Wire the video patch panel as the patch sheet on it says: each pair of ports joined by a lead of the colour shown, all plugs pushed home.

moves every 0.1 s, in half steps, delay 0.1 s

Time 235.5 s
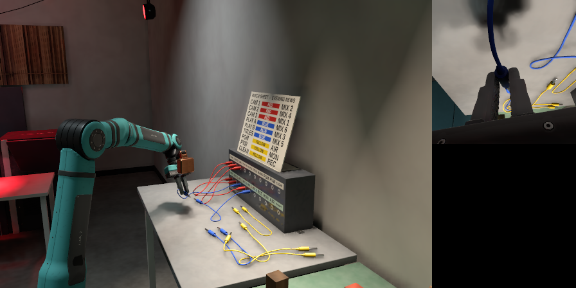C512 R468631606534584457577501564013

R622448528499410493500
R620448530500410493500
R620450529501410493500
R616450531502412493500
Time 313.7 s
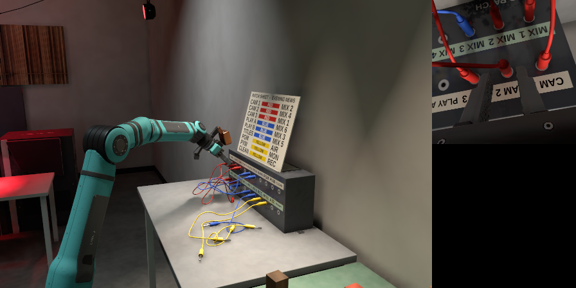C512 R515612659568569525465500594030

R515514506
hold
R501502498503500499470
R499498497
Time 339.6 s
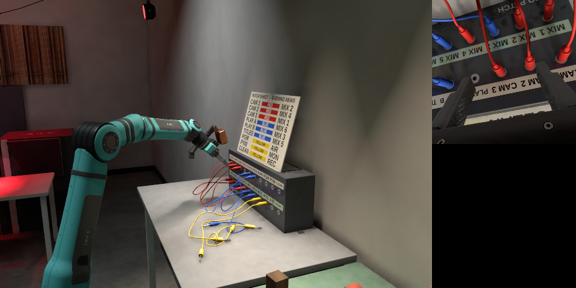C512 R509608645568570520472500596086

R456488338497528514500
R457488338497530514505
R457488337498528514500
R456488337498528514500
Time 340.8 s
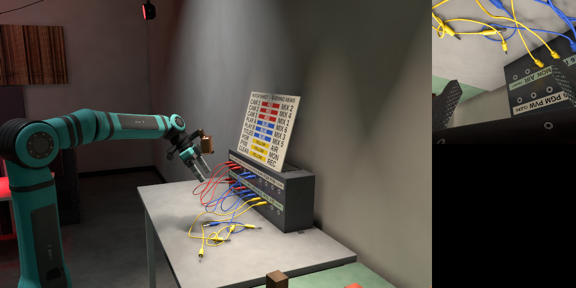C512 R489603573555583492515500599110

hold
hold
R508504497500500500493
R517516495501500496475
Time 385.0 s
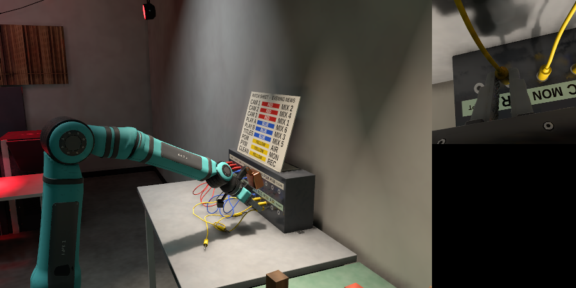C512 R542635572569568525465501594013

R460422459
R459408455499500504500
R461398456499500504500
R463392456498500506500
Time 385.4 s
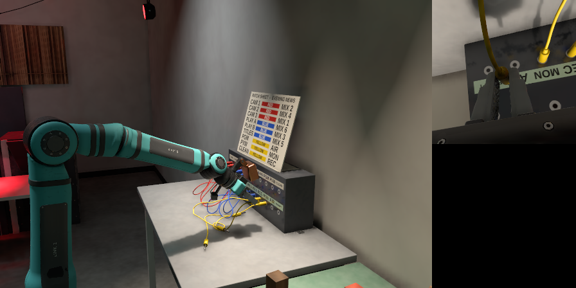C512 R536624566568569525465501594013

R461390456
R461390456498500506500
R459392455498500506500
R457396456498500506500
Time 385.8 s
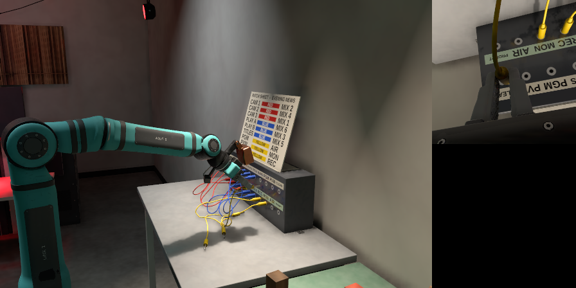C512 R530606558566571524465500594013

R450402456497500507500
R446408456497500507500
R442410457496500509500
R442412457496500509500
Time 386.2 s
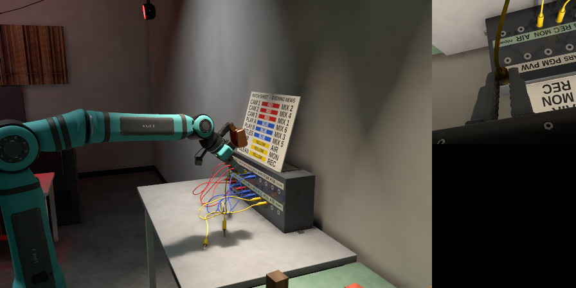C512 R522590551563574524465500594013

R442412457496500509500
R442412455496500509500
R442412455496500509500
R442412455496500509500
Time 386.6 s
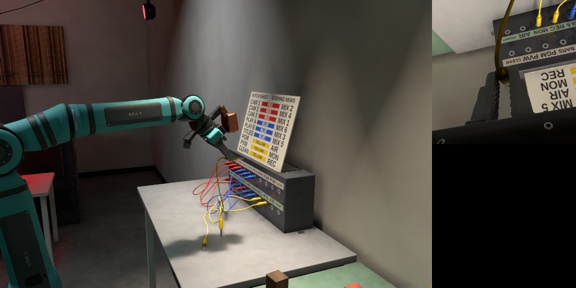C512 R512575544559577522465500594013

R443414457497500507500
R446420461497500507500
R456436469498500506500
R468454477498500506500
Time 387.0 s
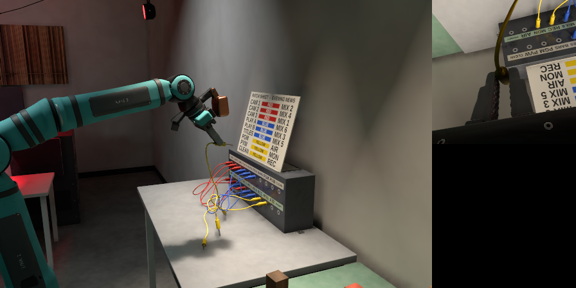C512 R503561537555581521465500594013

R482474487
hold
hold
hold
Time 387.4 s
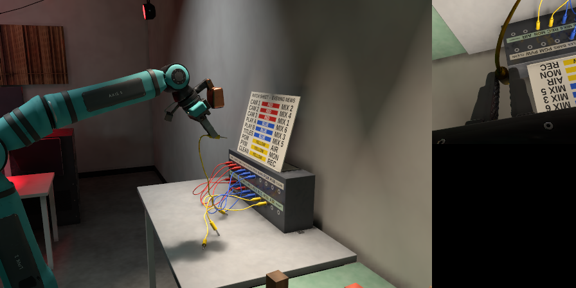C512 R499555534553582520465500594013

hold
hold
hold
R496498500
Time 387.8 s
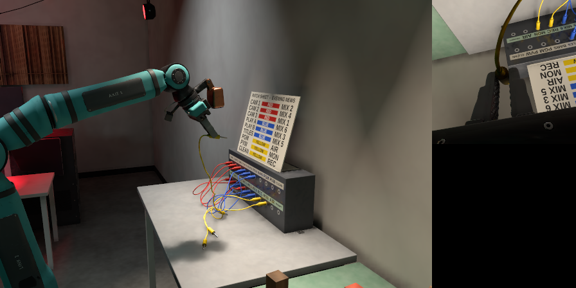C512 R499555534553582520465500594013

hold
hold
hold
R499496487500498500500
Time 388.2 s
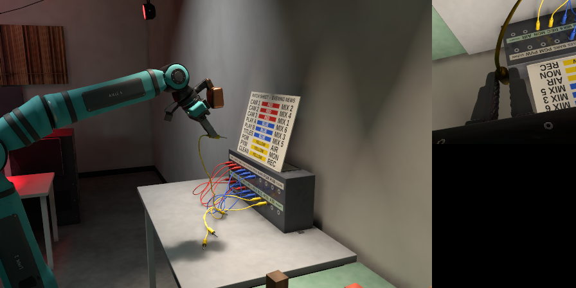C512 R499555534553582520465500594013

R501494470500496500500
R504490444500492500500
R507488421499490502500
R509486404499486502500
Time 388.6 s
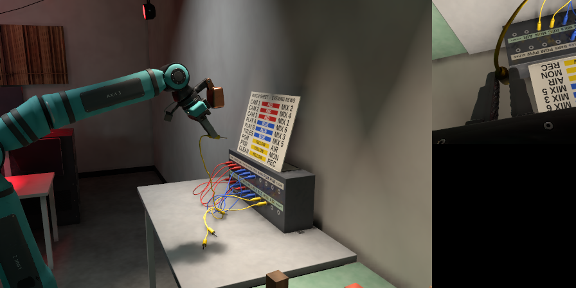C512 R499555530553582521463500593013

R510486395497486501500
R510484390497486501500
R510486392497486501500
R511486394497486501500
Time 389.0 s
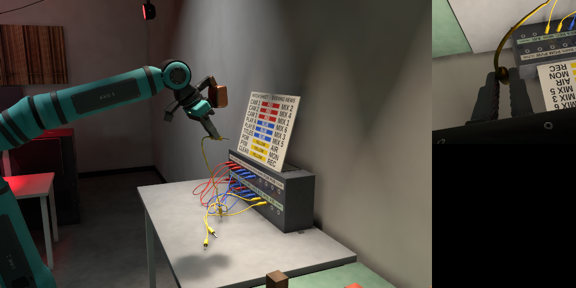C512 R501553513550583525455500589013

R510486401497486501500
R507488419499488502500
R504490442499492502500
R501494468
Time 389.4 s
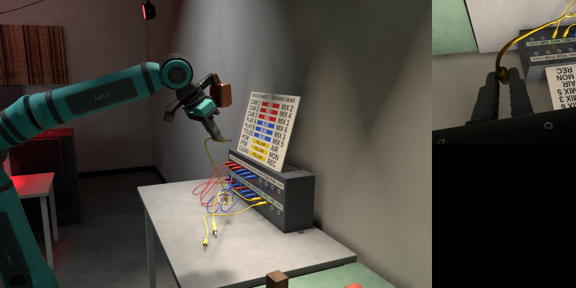C512 R503551496547583529448500585013

hold
hold
R497498498
hold
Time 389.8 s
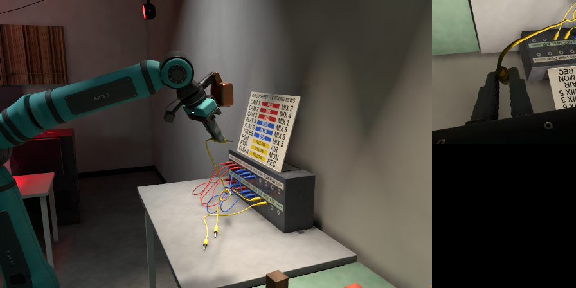C512 R503550492546584530446500584013

hold
hold
hold
R497496501
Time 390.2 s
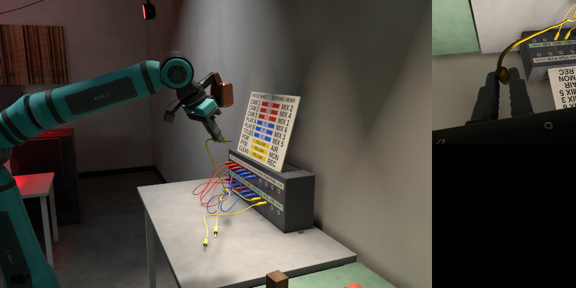C512 R503550492546584529446500584013

R500490507
R501482517
R503466533501502498500
R506452546502506497500
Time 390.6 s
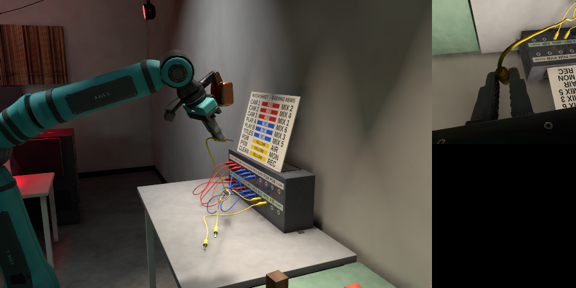C512 R504549493546584529446500584013

R508436562503506495500
R510430575503508495500
R511424582504508493500
R513422584504508493500
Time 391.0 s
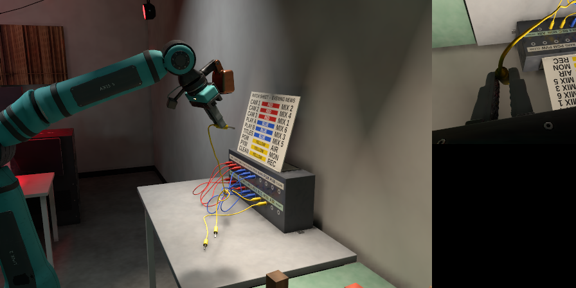C512 R505540503549582528449500586013

R513422583504508493500
R514424586503508495500
R515428587503508495500
R517432590502508496500
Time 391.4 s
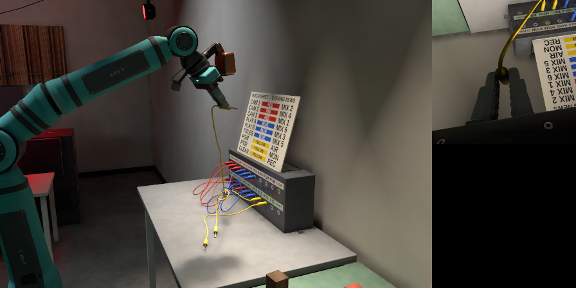C512 R508527517553580527454501589013

R517436591503508499500
R516440595503508499500
R518444597501508498500
R518446596501508498500
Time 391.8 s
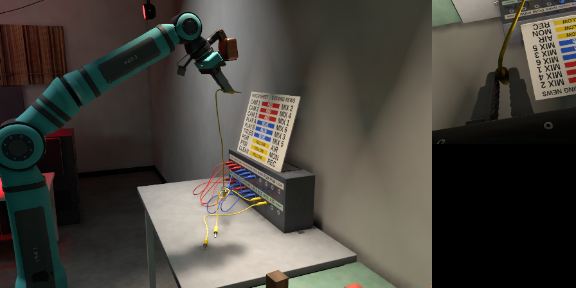C512 R511518531555579525458500591013

R516450588500508500500
R514456575502506501500
R510466556500504500500
R506474539501504498500
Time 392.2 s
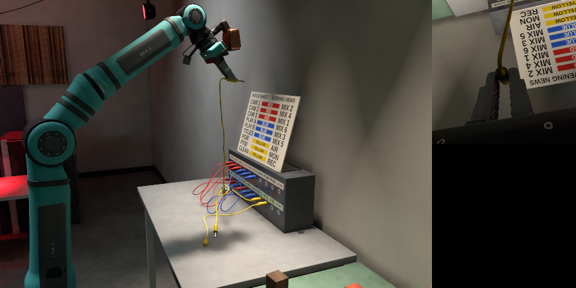C512 R514508548557579522463501593013

hold
hold
R498496499
hold
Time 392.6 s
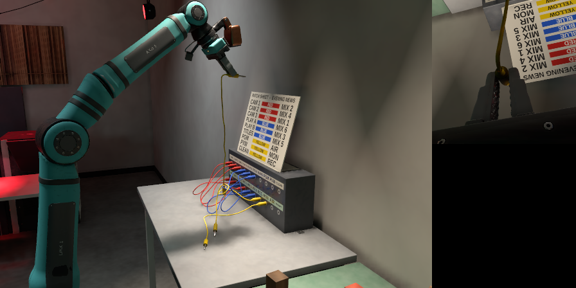C512 R515506554558579521465501594013

hold
hold
hold
R498496495
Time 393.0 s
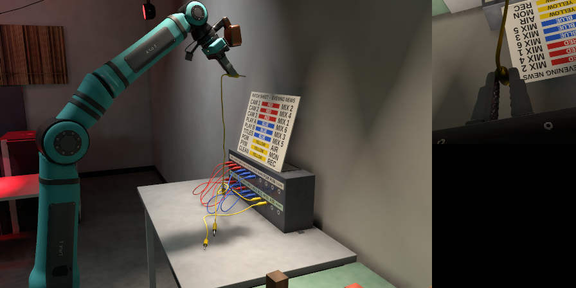C512 R516505554558579521465501594013

hold
R498496495
R498496495
hold
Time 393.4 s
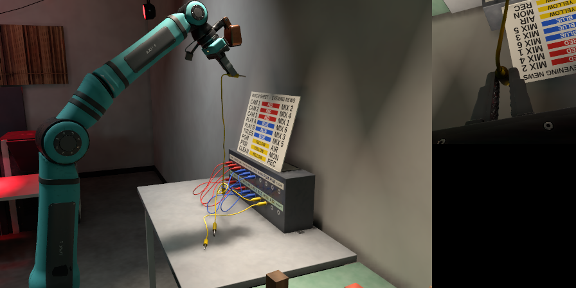C512 R516505554558579521465501594013

hold
hold
R502498507
R506498519501500496500
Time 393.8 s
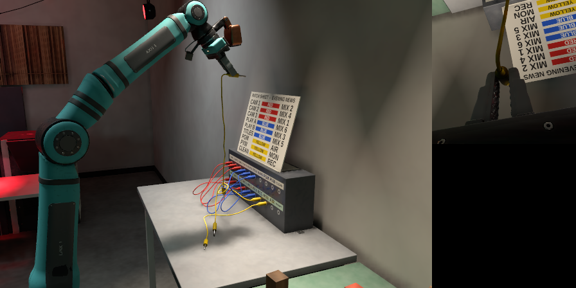C512 R516505553558579521465501594013

R514498542503500493500
R522500560505500487500
R532500580508500484500
R537502595509500482500
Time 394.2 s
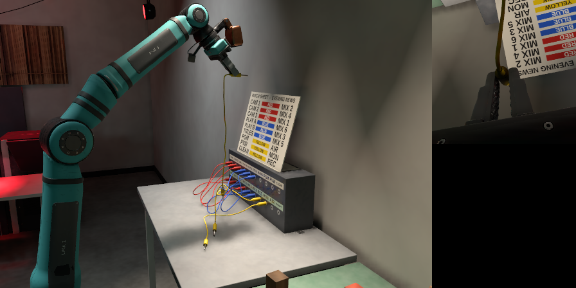C512 R519505561561576523465501594013

R538502602510500480500
R537502606508500479500
R538502604508498479500
R538500604510498480500
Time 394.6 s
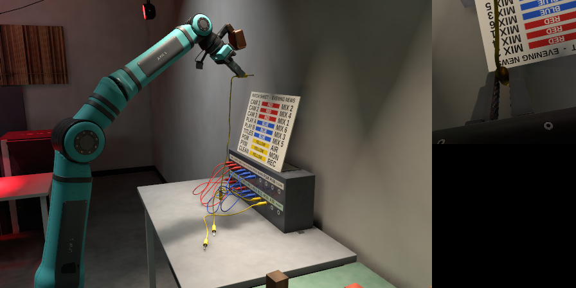C512 R525506579569567526465500594013

R538500604510498480500
R538498602510500478500
R534500596508500479500
R531498582507500481500
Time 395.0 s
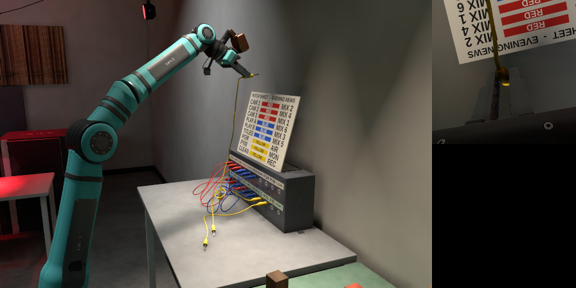C512 R532507597576558529465500594013

R522498562505500487500
R515498540504500491500
R506496519
R502502507
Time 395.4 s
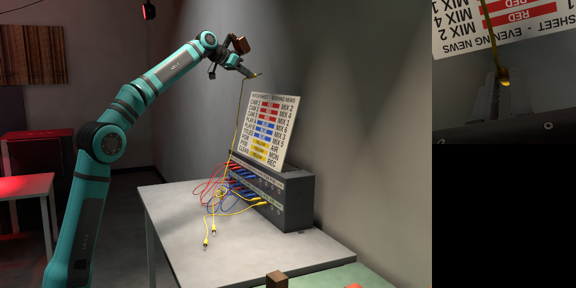C512 R537507607581551530465500594013

R499540502
R498570499
R497528497
R496468494
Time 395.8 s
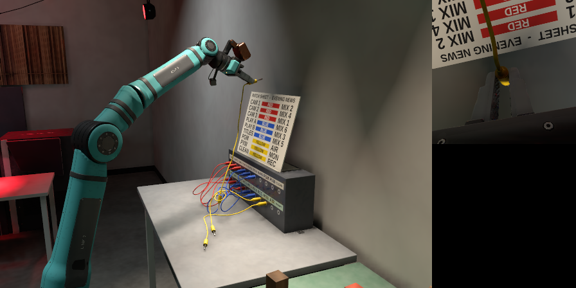C512 R537515609581550530465500594013

R497480497
R499530497
R497514497
R494456493
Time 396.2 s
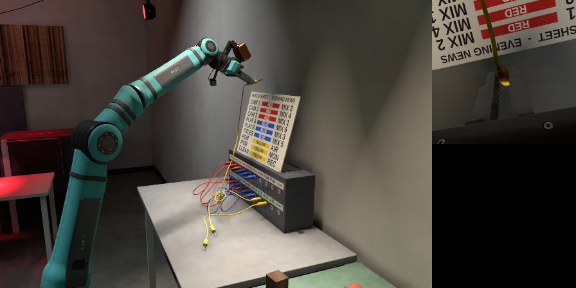C512 R537515609581551530465500594013

R493434489
R492452482499500502500
R482470463500500504500
R471474446500500506500
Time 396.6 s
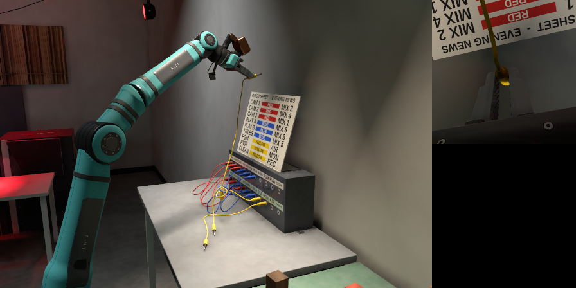C512 R536507607580551530465500594013

R464472431496500509500
R458470418496500511500
R458470414495500513500
R455472410494500515500
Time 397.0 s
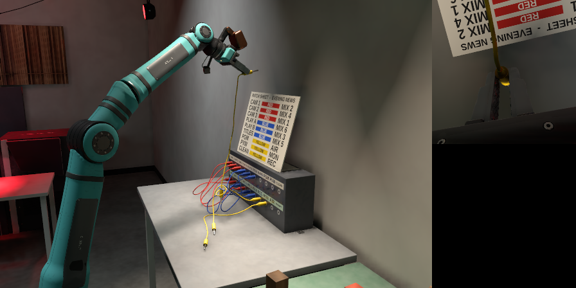C512 R530503596578556530465500594013

R454478412494500517500
R453484409494500517500
R454490408493500519500
R453496405492500521500
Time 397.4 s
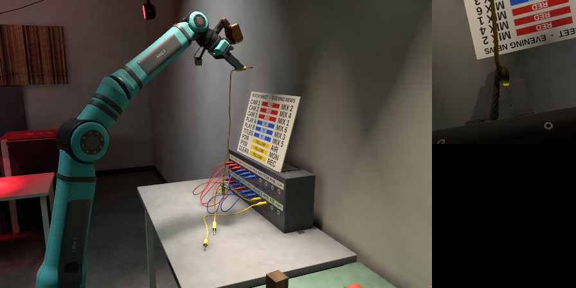C512 R523500581572564528464500593013

R453500405491500522500
R453504405491500522500
R453504405491500522500
R452504407491500522500
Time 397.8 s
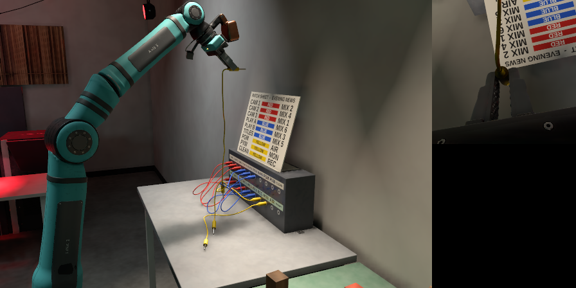C512 R515500565563573525464499593013

R456502413492500521500
R461502423494500517500
R471502442495500513500
R478500457495500509500
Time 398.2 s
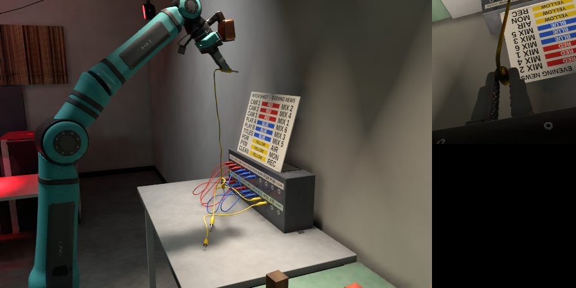C512 R509501551555581522464499593013

hold
R494498489
R495498496499502502500
R497498497
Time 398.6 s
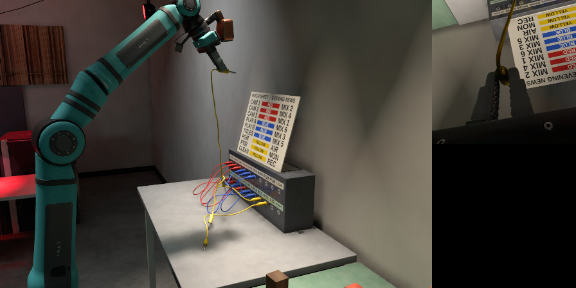C512 R507502547552583520464500593013

hold
hold
R507506492501500498500
R518518486
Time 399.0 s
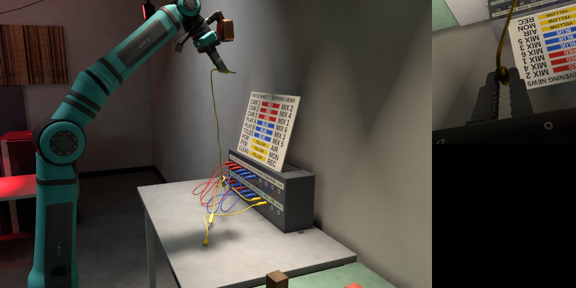C512 R507502547552583520465500594013

R538538474502500494500
R557556462503500493500
R574576451504500491500
R585590444504500489500
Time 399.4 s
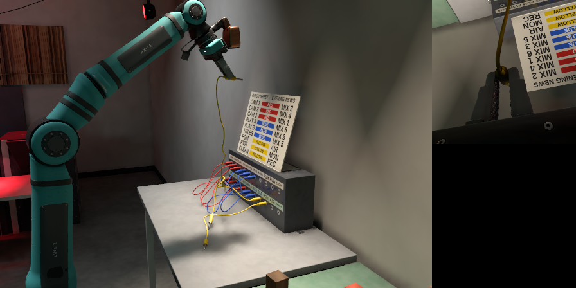C512 R514509543554581520465500594013

R588602441505500487500
R584610442505500487500
R575618443504500489500
R567624448504500489500
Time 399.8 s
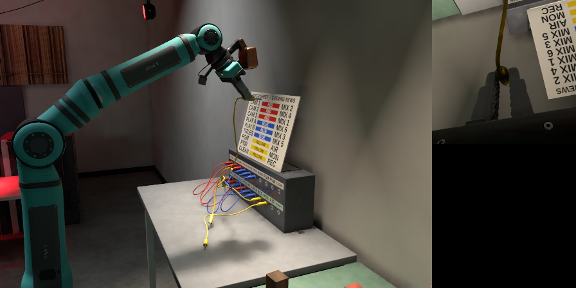C512 R529527534559577523464500593013

R557632451504500489500
R549636455504500491500
R540638462502502490500
R534640472501502492500
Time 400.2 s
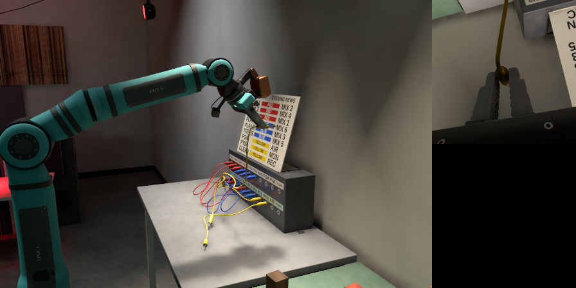C512 R539549526563573525464499593013

R521644489
R507644503502500494500
R495646519
R489646530
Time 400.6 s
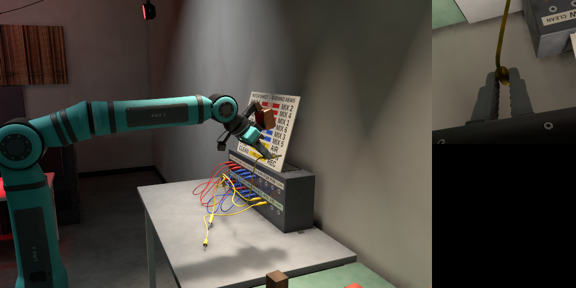C512 R543574525566571525465500594013

R485646539501500498500
R483644545
R480634559
R477622573
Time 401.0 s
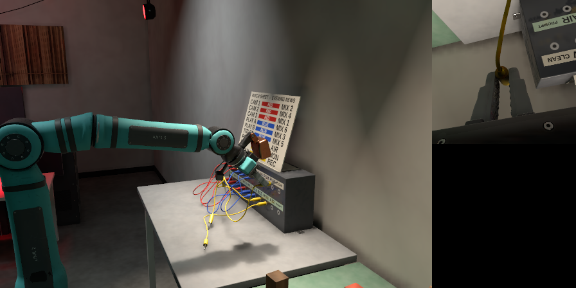C512 R541599531567570525465500594013

R478606594501500498500
R477594609
R475586619
R478580622503498499500
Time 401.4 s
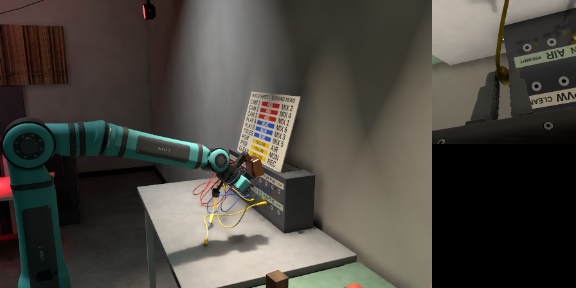C512 R538618547568569525465500594013

R486574614
R499566600
R513554575
R523542551501500498500
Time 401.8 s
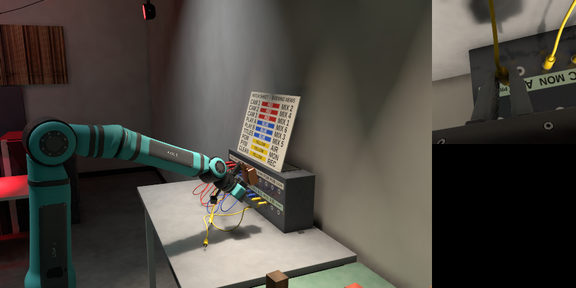C512 R537631566568569526465500594013

R523528530
R520516514
R511506504
hold
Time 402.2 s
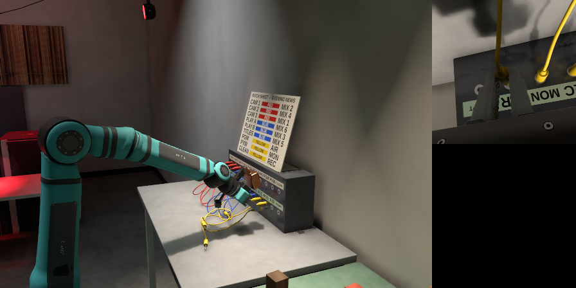C512 R540636572569568526465500594013

hold
hold
R504500500499500504500
R508500501497500507500
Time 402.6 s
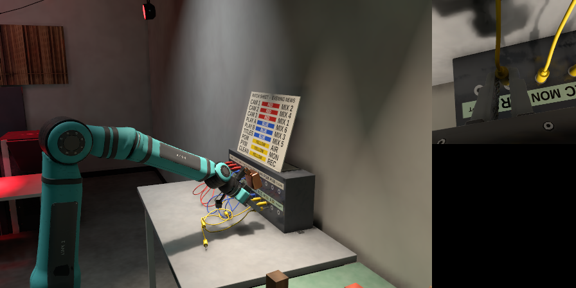C512 R541636572569568526465500594013

R512500502
R514498503
R518496504
R523496507
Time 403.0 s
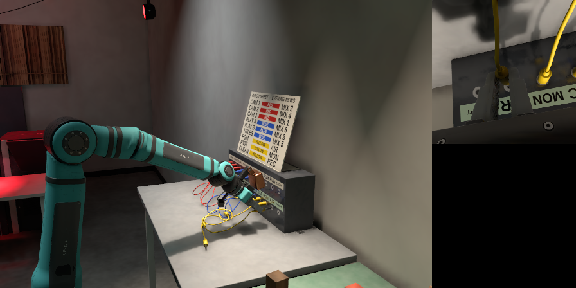C512 R543637573566571525465500594013

R528496511
R532496512
R534498513
R534496511
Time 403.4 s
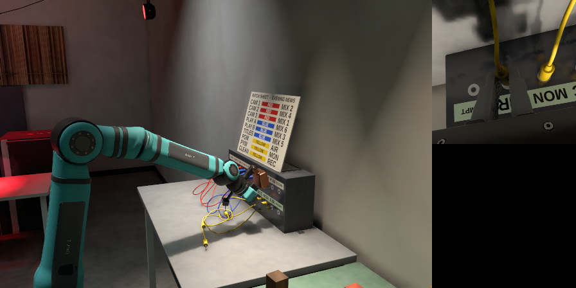C512 R548637575566571525465500594013

R529496509
R525498507
hold
hold
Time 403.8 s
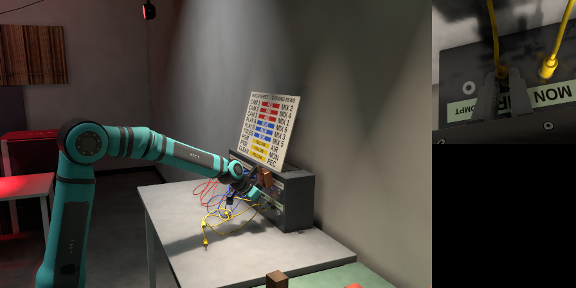C512 R551637576565572524465500594013

R504498500
R499498497
R497498497
hold
hold
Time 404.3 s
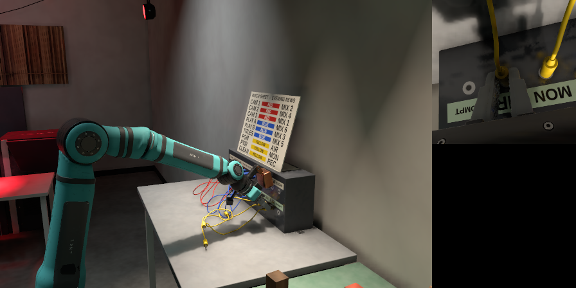C512 R551637576566571525465500594013

R499496497500500500500
hold
R499496497500500500513
hold
R495492496500500500506
